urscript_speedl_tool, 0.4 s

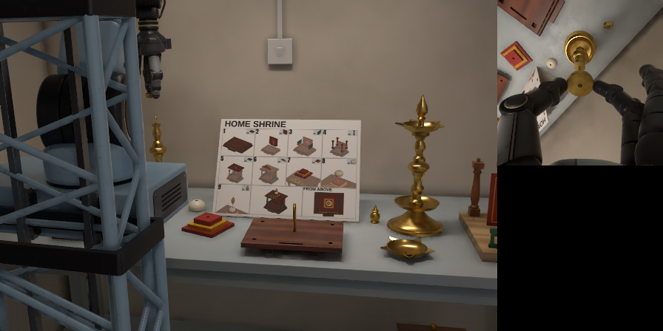R -296 164 1612, 0 100 0, -40 0 92, 37, tips 0 -31 176, 30 95 176, 0 29 177, -30 94 176. Camera 521, -1 25 97, 100 2 0

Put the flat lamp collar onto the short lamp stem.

speedl(in_tool([-0.004, 0.000, 0.000, 0.00, 0.01, 0.02]), a=5)
rq_move(217)
set_thumb([0.000, 0.000, 0.000])
set_index([0.000, 0.000, 0.000])
set_middle([0.000, 0.000, 0.000])
set_ring([0.000, 0.000, 0.000])
